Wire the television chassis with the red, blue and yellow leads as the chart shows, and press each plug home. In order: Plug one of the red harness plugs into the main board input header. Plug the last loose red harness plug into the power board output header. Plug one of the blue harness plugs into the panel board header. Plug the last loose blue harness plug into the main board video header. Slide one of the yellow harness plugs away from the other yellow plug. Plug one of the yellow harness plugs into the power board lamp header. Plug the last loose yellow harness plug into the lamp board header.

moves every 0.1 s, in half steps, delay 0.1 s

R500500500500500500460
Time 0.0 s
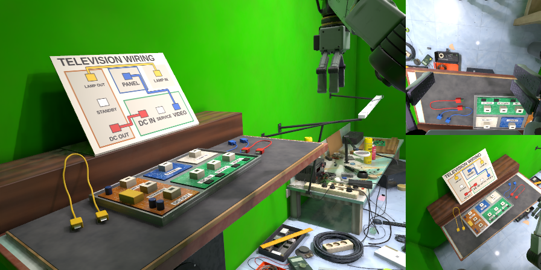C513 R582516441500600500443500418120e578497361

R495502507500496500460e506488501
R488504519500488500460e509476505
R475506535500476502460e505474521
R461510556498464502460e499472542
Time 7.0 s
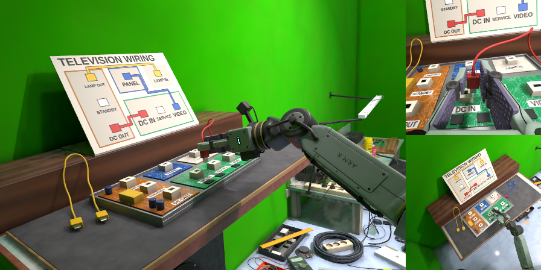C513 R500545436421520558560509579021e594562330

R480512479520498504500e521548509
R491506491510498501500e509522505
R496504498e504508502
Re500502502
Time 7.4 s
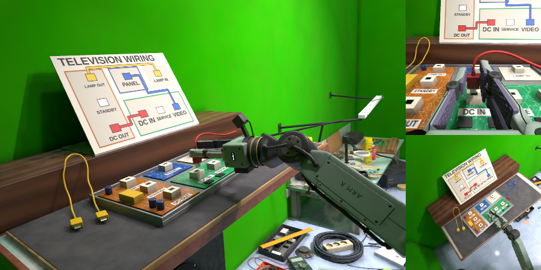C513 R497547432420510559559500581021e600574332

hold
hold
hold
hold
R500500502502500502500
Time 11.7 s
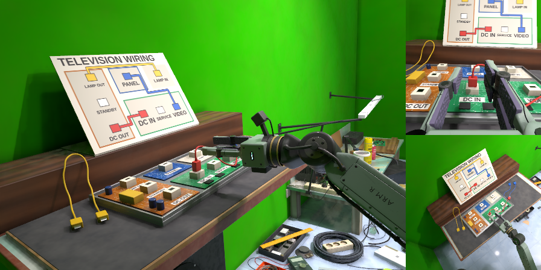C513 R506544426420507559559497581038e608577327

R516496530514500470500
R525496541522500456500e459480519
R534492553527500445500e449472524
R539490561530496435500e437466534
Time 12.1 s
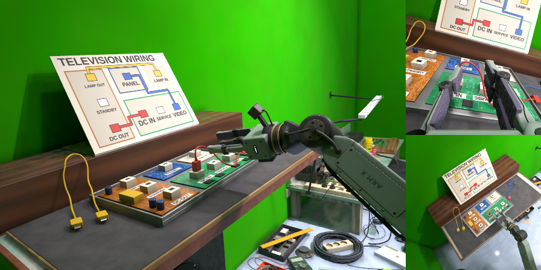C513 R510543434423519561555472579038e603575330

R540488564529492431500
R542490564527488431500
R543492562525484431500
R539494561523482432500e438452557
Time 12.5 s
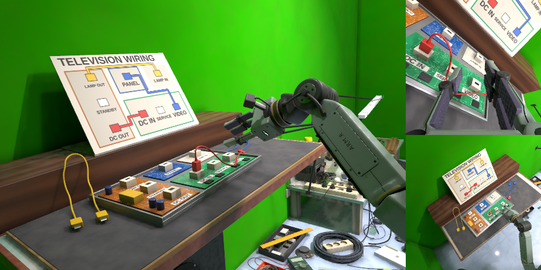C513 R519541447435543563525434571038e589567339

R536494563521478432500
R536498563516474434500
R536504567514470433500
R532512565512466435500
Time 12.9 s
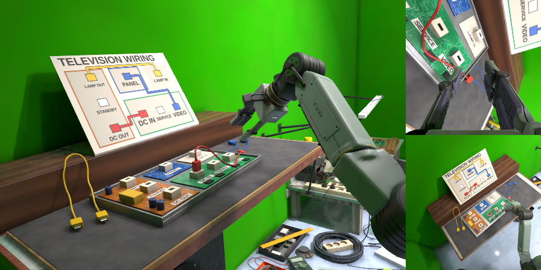C513 R527540461452564560476424561038e576557353

R524520564508464435500
R515530558504464436500
R506538547503464444500
R498540534500468454500
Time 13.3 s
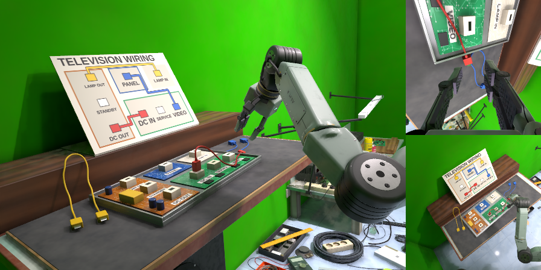C513 R532545474471580553429445544038e568551370

R495532522500476466500
R494522513499486478500
R498510504499494492500
R500502502
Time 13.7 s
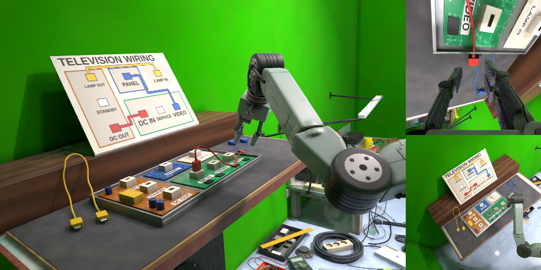C513 R531551478482585549413463532038e566551378

hold
hold
R498502500494498503500
R498506502487494504500
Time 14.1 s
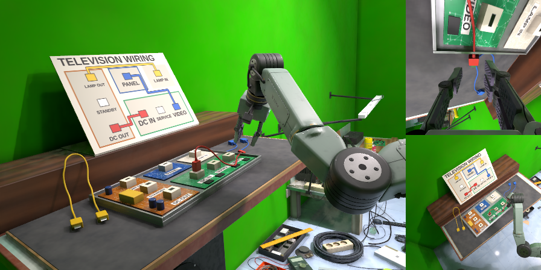C513 R531552478482585549413463532038e566551378

R496510503479490507500
R495514505472488511500
R495516505470488510500
R493516505473490509500
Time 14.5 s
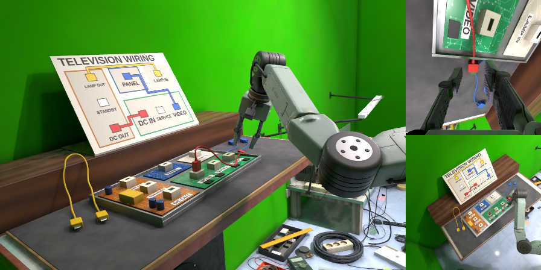C513 R530554479473591532413463532038e565544382

R493520505479492507500
R493522505489496505500
R494520503496498501500
R494516501
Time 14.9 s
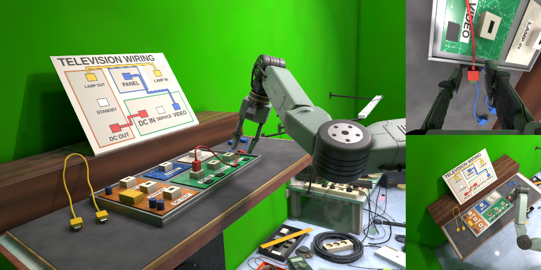C513 R529558480468593519413463532038e564540388

R496510501
R498506502
hold
hold
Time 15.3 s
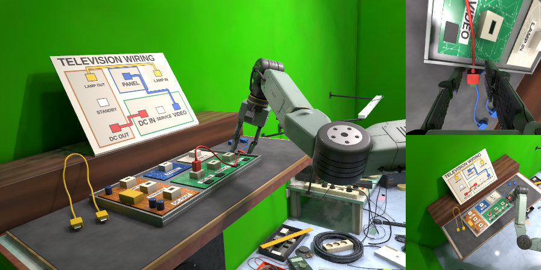C513 R528560480468593519413463532038e564541389

R500500500500500500462
hold
hold
hold
hold
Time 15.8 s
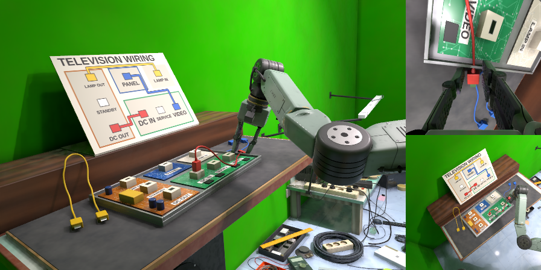C513 R528560480468593519413463532026e564541389

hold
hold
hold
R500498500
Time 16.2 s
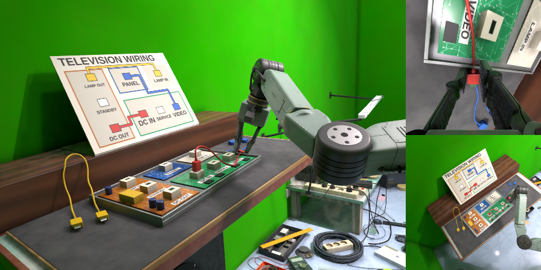C513 R528560480468593519413463532021e564541389

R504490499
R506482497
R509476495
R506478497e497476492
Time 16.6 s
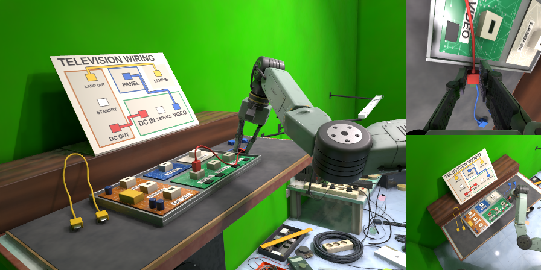C513 R529558480468593519413463532021e564540389

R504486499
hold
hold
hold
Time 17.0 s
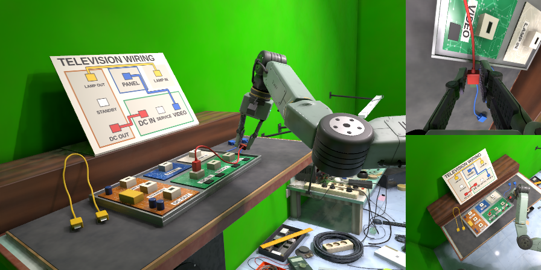C513 R530555480468593519413463532022e564536388

R501490494499506504500
R504478484499514510500
R507466465498526518500
R507460444497536526500
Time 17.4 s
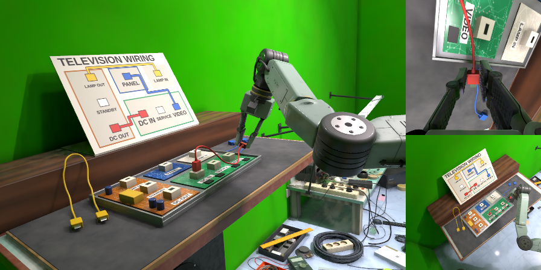C513 R530553478465592520416460536021e564535385

R502460420496544532500
R492466402493550537500
R479478393491550541500
R470488389487546543500
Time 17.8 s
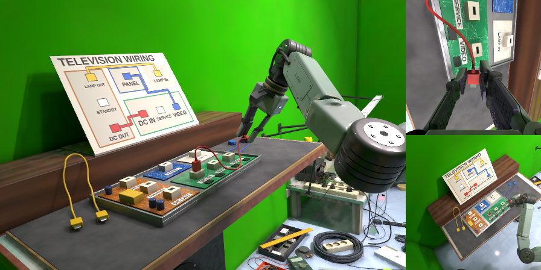C513 R530545462452582530443445561021e568536364

R460492386484546546500
R453494393484544546500
R442500400482540548500
R433502407479538552500
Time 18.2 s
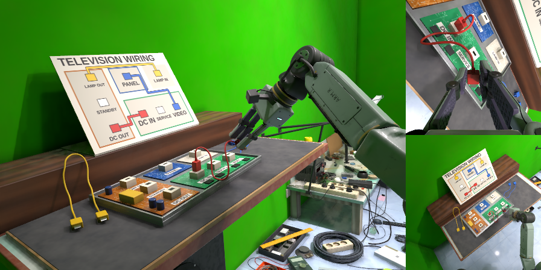C513 R522542438439567542488440579021e583546338

R425504408477536554500
R421506411477534556500
R415508421475530557500
R412510432475526555500
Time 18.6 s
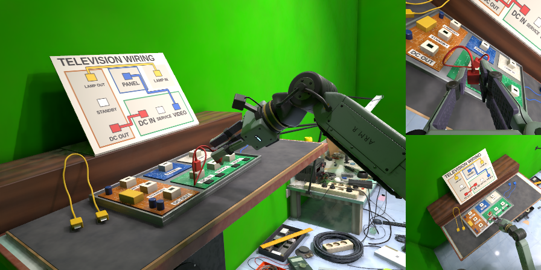C513 R506543418429548551532458585021e598558325

R416512447477520552500
R428514461480516544500e510520501
R447514475484510532500e502510502
R465508490491506521500e498506504
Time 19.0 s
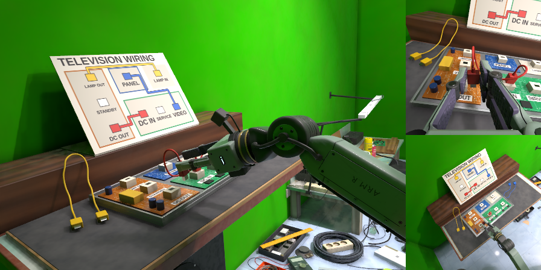C513 R488546406423529556556489582021e603565324

R482504500495504511500
hold
hold
hold
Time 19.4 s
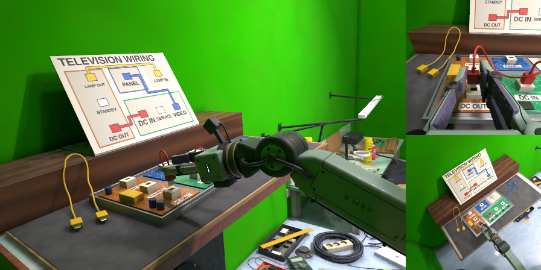C513 R484547405422524557559499581021e602566324

R500502502
R500504502500500498500
R498508504498498498500
R498510504498498498500
R498514502
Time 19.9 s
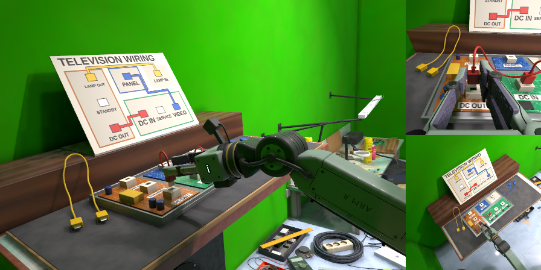C513 R483548405422525557558499581021e602566324

R498518500
R498520500
R500522500
R500526500
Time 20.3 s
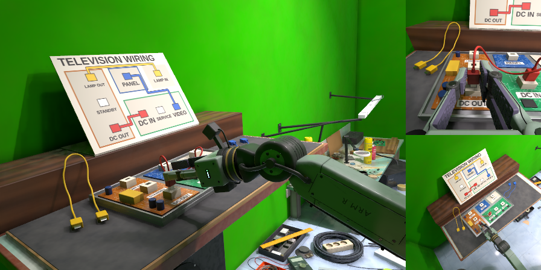C513 R483550405422525557558498581021e602567325

R500528500
R498526502
hold
R498514502
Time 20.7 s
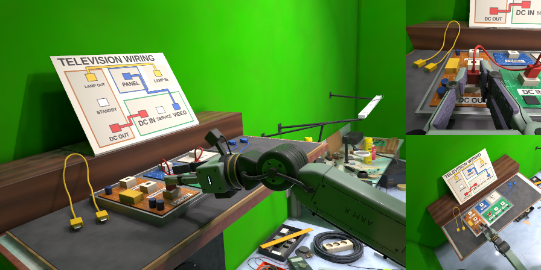C513 R483553405421523557558499581021e604570325

R498510500
R498504502
R498500502
hold
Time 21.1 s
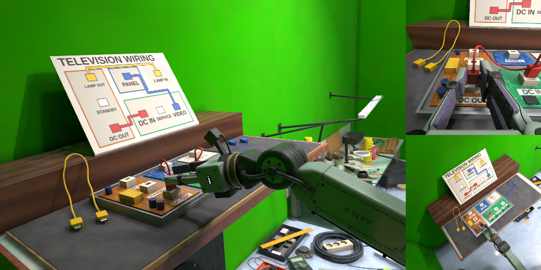C513 R483553405421524557558499581021e603569325

hold
R498500500500500500517
hold
hold
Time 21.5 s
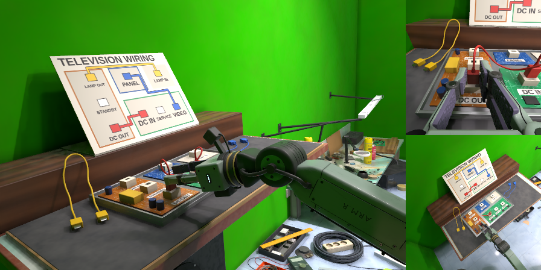C513 R483552405422525557558499581023e603569325

hold
hold
hold
R502498498
R507492495
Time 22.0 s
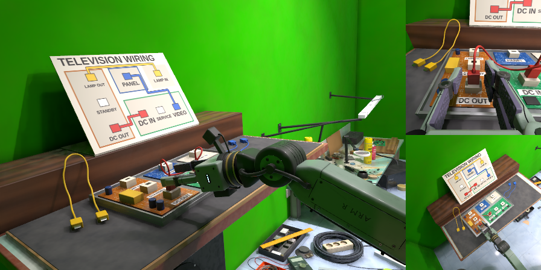C513 R483552405422525557558498581038e603569325

R515482490
R524470485
R531458478
R536450472
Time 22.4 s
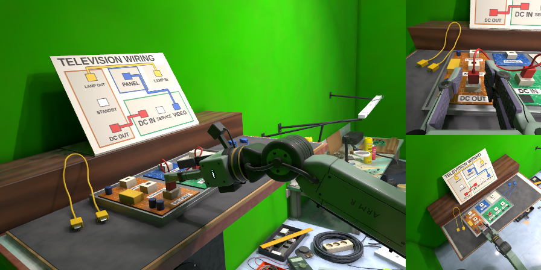C513 R486549403421525556558499581038e605567323

R534452474
R529462481
R517478490
R506490497
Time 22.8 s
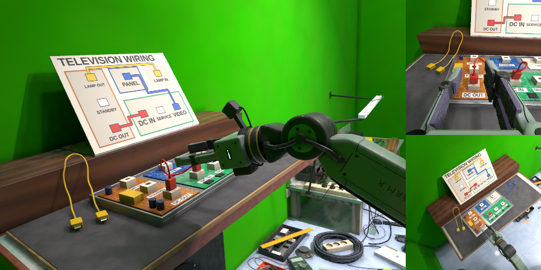C513 R493539398421525556558499581038e609563319

R500498500
hold
hold
R503494510494504503500
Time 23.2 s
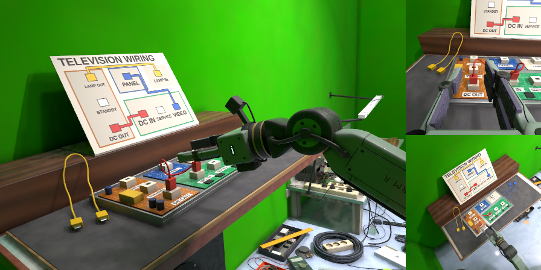C513 R494538397422525557558499581038e610563318

R507486525483508506500
R516472546472512513500
R526460564462518517500
R532448583451524524500e465410504
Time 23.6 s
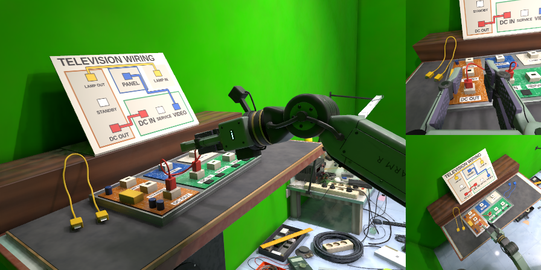C513 R497533404424529558563515576038e607558318

R533442593444528527500
R536442597444532529500
R538444600444534529500
R540454600446534529500
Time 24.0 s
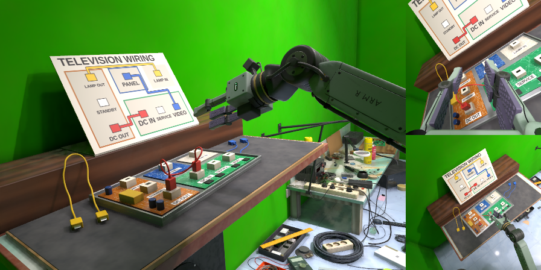C513 R504521425430538560569555546038e599537321

R541462604446536529500
R541466606448538530500
R543466610450540532500
R541472606452540532500
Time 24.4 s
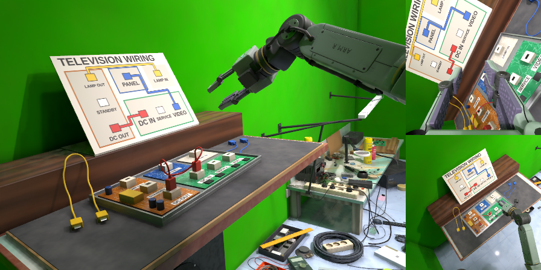C513 R513513447437547561560580500038e590517332

R541476606452542532500
R543482608454546532500
R543488606456546531500e457478587
R543496608456548533500e456488593
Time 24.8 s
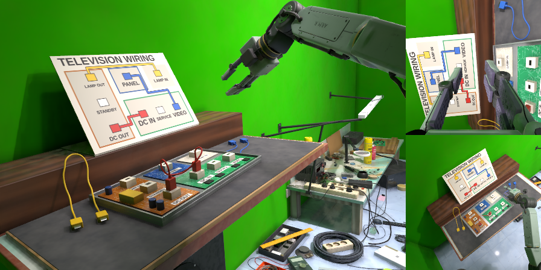C513 R522508470445555562532583455038e583504348

R541504608458548533500e457496597
R539514608460550533500e459508600
R535526605460550533500e470504597
R534544601461554533500
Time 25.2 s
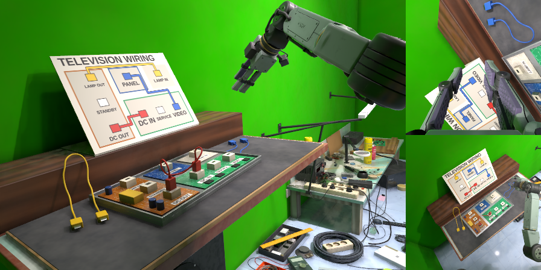C513 R531510494453563562491567426038e573503369

R531558593464554532500
R522574579466554532500
R515588570468556532500
R509604560470560532500
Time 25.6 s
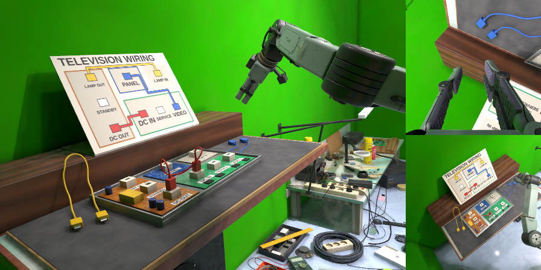C513 R537524513462570561446537425038e569504387

R500608548472558531500
R494600533476552527500
R493586523481544524500e493530521
R495562511486532516500e497518512
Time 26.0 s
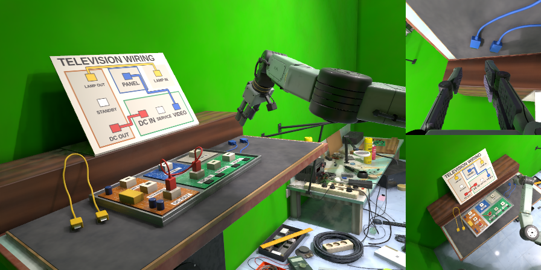C513 R537546523472575560414509450038e566514397

R497538506491520509500e497514508
R500520502496510503500
hold
hold
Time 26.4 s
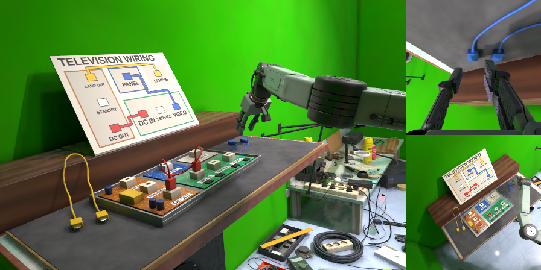C513 R537553524475577559408500461038e566517399

hold
hold
R498506502
R497512506
R497520508
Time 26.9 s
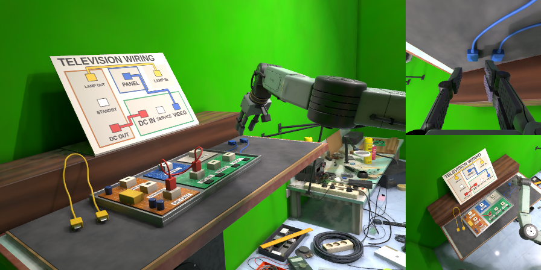C513 R537554524475577559408500461038e566517399

R497524508
R497526506
R497524506
R499520504
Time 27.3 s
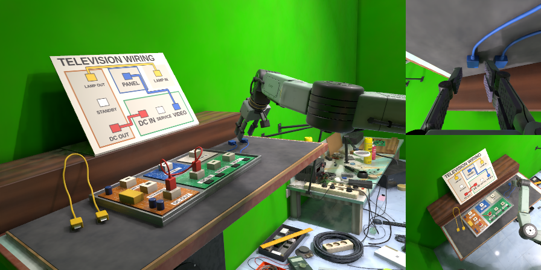C513 R536559526475577559408500461038e565520401

R499514504
R500510502
R500506500
hold
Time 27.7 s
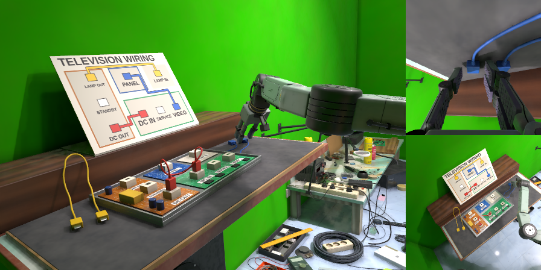C513 R536562527475577559408500461038e565521401

hold
R500502500500500500462
hold
hold
hold
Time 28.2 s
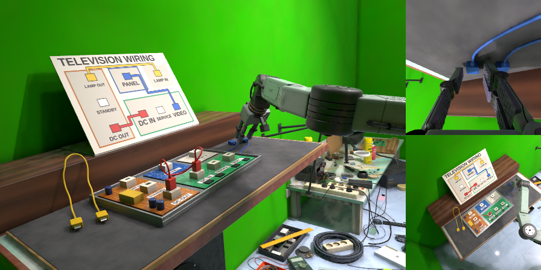C513 R536562526475576559408500461032e565521401

hold
hold
hold
hold
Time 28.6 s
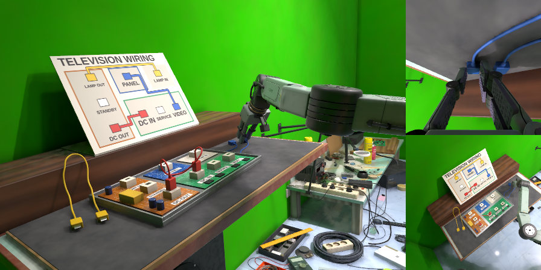C513 R536562526475577559408500461021e565521401

R500498502
R500490502
R500480500
R498474500
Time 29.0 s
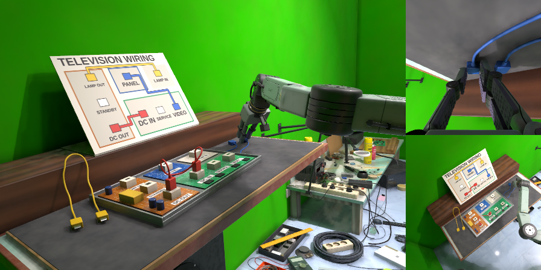C513 R536561527475577559408501461021e565521401

R498472500
R500482500
hold
hold
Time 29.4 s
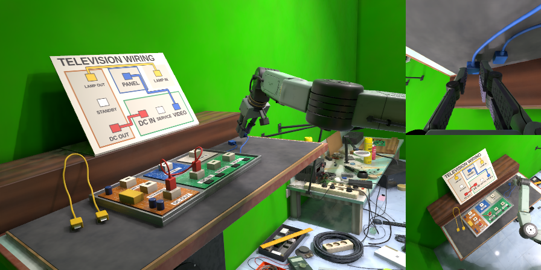C513 R536556527475577559408501461021e566519402

R498494498502494496500
R495486493505484491500
R488476484508472483500
R481472475513462477500
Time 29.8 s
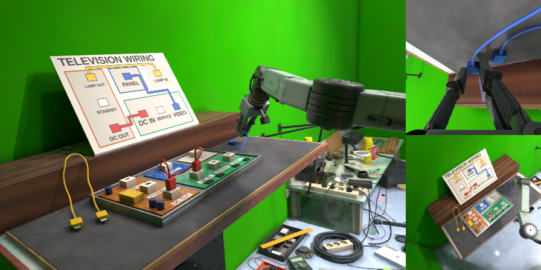C513 R535555526474576559410504456021e566518401

R471470462516450472500
R464470453518442468500
R458478448523440465500
R456488448522442467500
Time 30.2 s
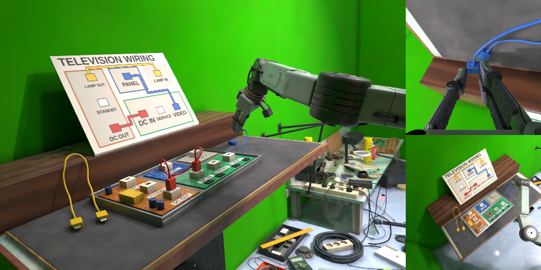C513 R529548518469575558434527430021e566515395

R453492444525440465500
R457494442524442467500
R457496444526442467500
R457498444526442467500
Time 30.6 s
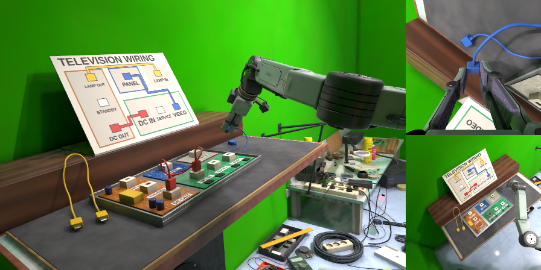C513 R520546506463574556479553418021e566515386

R455498444528444467500
R455498444528444469500
R452498446530442470500
R452500446532442468500
